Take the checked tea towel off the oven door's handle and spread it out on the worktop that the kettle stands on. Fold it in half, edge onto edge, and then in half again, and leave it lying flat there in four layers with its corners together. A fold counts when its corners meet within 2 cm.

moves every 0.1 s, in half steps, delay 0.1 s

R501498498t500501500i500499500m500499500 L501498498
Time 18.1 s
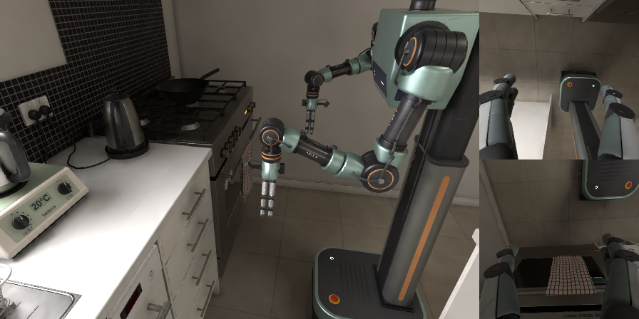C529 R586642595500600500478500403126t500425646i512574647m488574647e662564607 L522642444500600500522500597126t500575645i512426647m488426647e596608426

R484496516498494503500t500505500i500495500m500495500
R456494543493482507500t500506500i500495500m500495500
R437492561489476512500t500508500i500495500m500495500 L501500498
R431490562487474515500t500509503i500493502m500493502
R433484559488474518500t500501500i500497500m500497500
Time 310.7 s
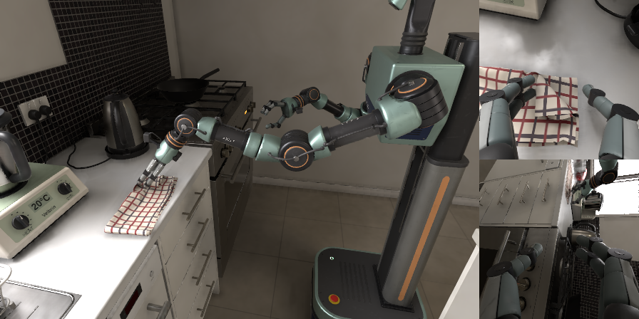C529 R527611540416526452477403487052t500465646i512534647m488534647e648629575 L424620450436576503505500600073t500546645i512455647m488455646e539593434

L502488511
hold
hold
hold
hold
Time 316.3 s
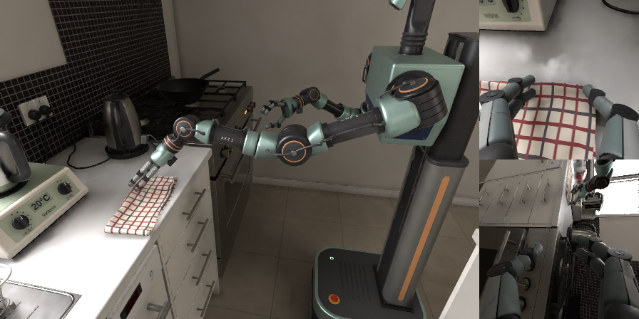C529 R527611540416526452477403487052t500465646i512534647m488534647e648629575 L419623446430571491505517598073t500546645i512455647m488455646e538590436

hold
L504488498
L504476498
L507464497
L515460496
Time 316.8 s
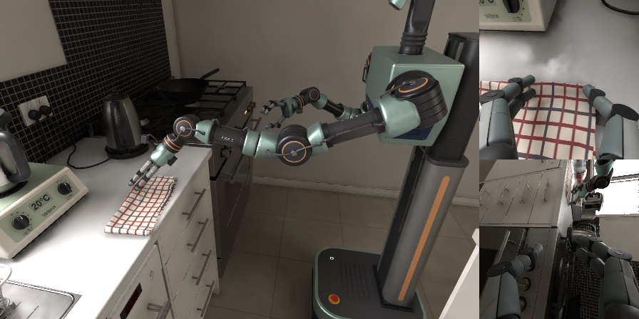C529 R527611540416526452477403487052t500465646i512534647m488534647e648629575 L419621446430571491505517598073t500546645i512455647m488455646e538590436

L534466492498502496500
L554476488496504492500
L571488485495504489500
L579500484493504488500
L572514484495504489500
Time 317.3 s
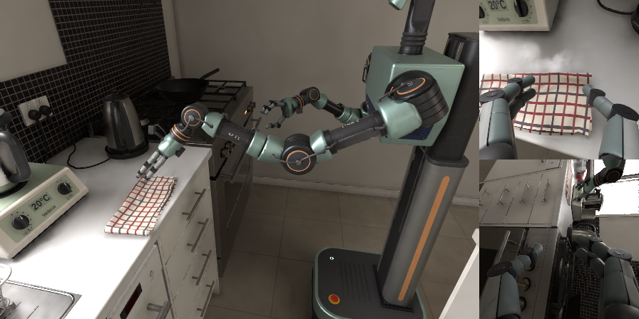C529 R527611540416526452477403487052t500465646i512534647m488534647e648629575 L431615444434574491508519598073t500546645i512455647m488455646e544602434

L557524488498504492500
L539528493
L523526499
L511520502
L508514503
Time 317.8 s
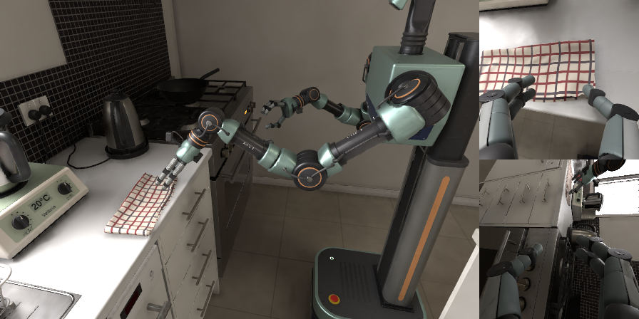C529 R527611540416526452477403487052t500465646i512534647m488534647e648629575 L442621442437577491512520597073t500546645i512455647m488455646e550610432

L506508502
L503506499
hold
L501498498
L503490499
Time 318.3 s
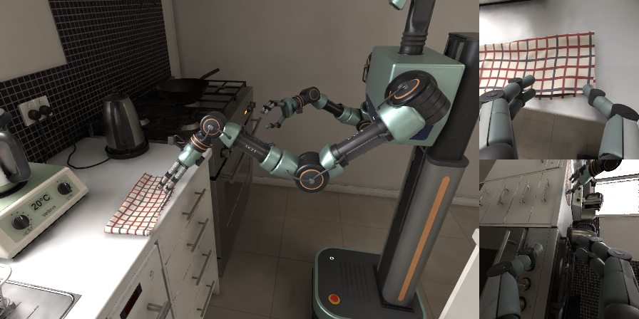C529 R527611540416526452477403487052t500465646i512534647m488534647e648629575 L443623442437577491511520597073t500546645i512455647m488455646e551611433

L506480499
L511468495
L513458492
L516456487
L518460488
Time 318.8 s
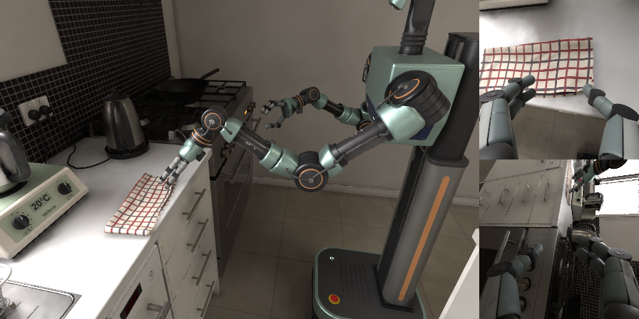C529 R527611540416526452477403487052t500465646i512534647m488534647e648629575 L444616442437577491512520597073t500546645i512455647m488455646e549610432

L513476492
hold
hold
hold
hold
L511484495t500503500i500497500m500497500
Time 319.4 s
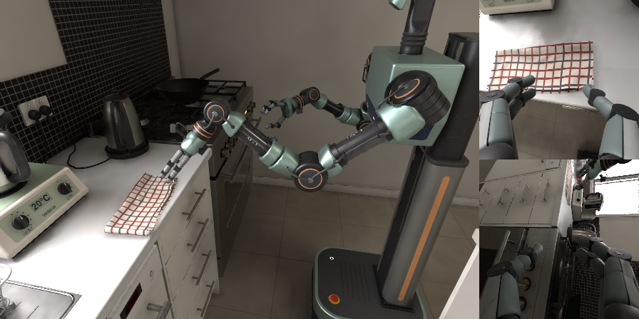C529 R527611540416526452477404487052t500465646i512534647m488534647e648629575 L446612440437577491511520597073t500546645i512455647m488455646e549609431

L518470491502502501500t500504500i500496500m500496500
L525458485503502502500t500505500i500495500m500495500
L530450481505500503500
L538446480505500503500t500505500i500495500m500495500
L544446479505500503500t500503500i500497500m500497500
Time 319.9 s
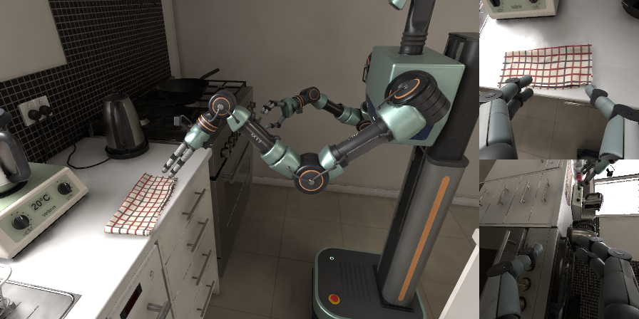C529 R527611540416526452477403487052t500465646i512534647m488534647e648629575 L452603437435576494512518598083t500551645i512450647m488450647e549610427

L550450476507502505500t500505500i500495500m500495500
L552454477508502506500t500502500i500497500m500498500
L553460478508500506500t500505500i500494500m500495500
L552466480507500505500t500503500i500497500m500497500
L544472482505500503500t500506500i500494500m500494500
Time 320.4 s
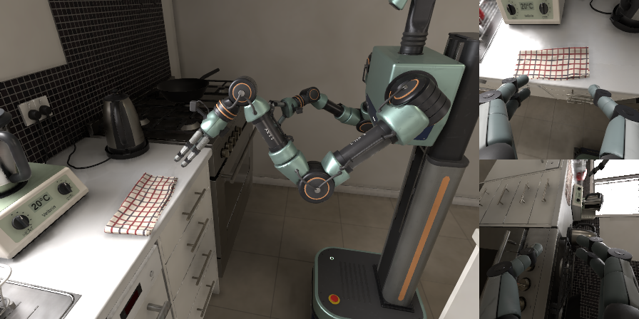C529 R527611540416526452477403487052t500465646i512534647m488534647e648629575 L465591432432573499512513599096t500557645i512444647m488444647e551612417

L535478485505500503500
L520488492
hold
hold
hold
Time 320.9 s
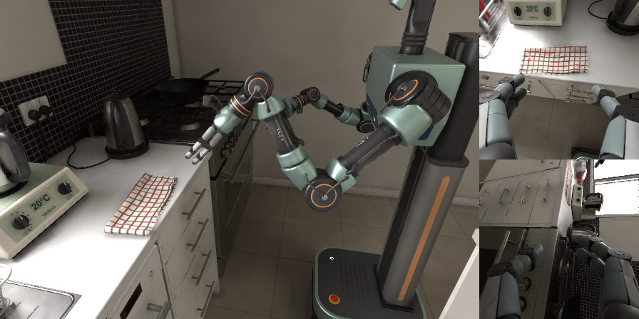C529 R527611540416526452477404487052t500465646i512534647m488534647e648629574 L470588429430571501512510599105t500561645i512439647m488440647e552612412

hold
hold
hold
hold
hold
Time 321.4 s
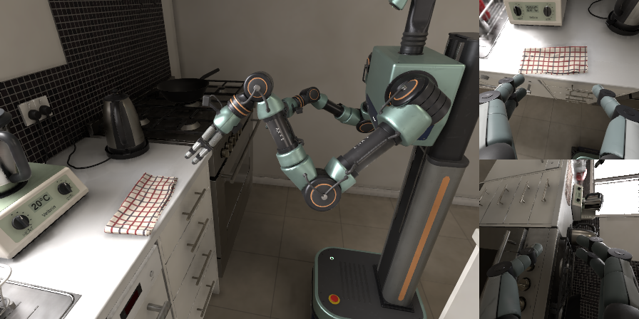C529 R527611540416526452477403487052t500465646i512534647m488534647e648629574 L470588430430572501512510599105t500561645i512439647m488440647e552612412

hold
hold
hold
